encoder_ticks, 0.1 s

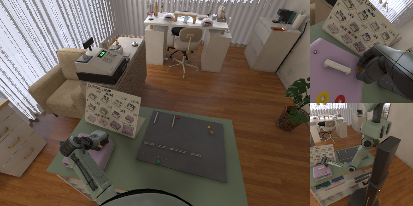R joints -36 16 91 -35 -91 62, 591 229 110, 2 -2 -100, 85 -53 3, 23, tips 19 36 148, 31 78 149, 8 77 150, -13 52 67. Torso joints 769. Base. Camera 109 -13 921, 69 -11 -72, -16 -99 0
1641,2227,3086,1645,1018,2752,23,19,36,148,31,78,149,8,77,150,-13,52,67,769,0,0,2048

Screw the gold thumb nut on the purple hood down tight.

1680,2172,3160,1736,1131,2549,24,19,36,148,31,78,149,8,76,150,-13,51,67,769,0,0,2048
